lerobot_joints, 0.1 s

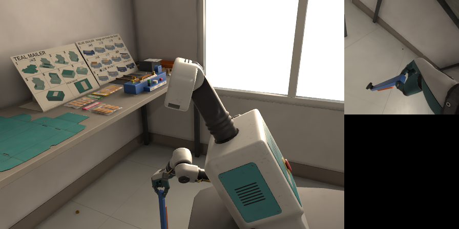R joints 3 28 139 3 -81 39, 431 -316 485, -1 0 -100, 94 -33 -1, 5, tips 17 33 124, 16 62 125, 7 45 63, -10 43 56, -22 42 51. Torso joints 23. Base. Camera 146 661 1277, 20 -90 -38, -98 -20 -5
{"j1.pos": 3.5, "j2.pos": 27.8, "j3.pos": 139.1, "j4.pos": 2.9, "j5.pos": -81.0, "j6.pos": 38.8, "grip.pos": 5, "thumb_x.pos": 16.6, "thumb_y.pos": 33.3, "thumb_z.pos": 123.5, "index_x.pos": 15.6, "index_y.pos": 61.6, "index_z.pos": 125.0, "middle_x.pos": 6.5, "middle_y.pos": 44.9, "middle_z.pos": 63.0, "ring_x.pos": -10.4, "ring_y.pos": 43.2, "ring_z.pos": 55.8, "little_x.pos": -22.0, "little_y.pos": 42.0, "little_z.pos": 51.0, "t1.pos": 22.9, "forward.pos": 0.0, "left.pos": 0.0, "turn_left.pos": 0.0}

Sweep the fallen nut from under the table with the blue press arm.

{"j1.pos": 3.3, "j2.pos": 33.7, "j3.pos": 142.9, "j4.pos": 4.7, "j5.pos": -81.8, "j6.pos": 44.5, "grip.pos": 0, "thumb_x.pos": 20.8, "thumb_y.pos": 64.5, "thumb_z.pos": 109.3, "index_x.pos": 21.4, "index_y.pos": 31.2, "index_z.pos": 110.7, "middle_x.pos": 6.5, "middle_y.pos": 44.4, "middle_z.pos": 63.3, "ring_x.pos": -10.2, "ring_y.pos": 42.6, "ring_z.pos": 55.9, "little_x.pos": -21.4, "little_y.pos": 41.1, "little_z.pos": 51.6, "t1.pos": 4.3, "forward.pos": 0.0, "left.pos": 0.0, "turn_left.pos": 0.0}
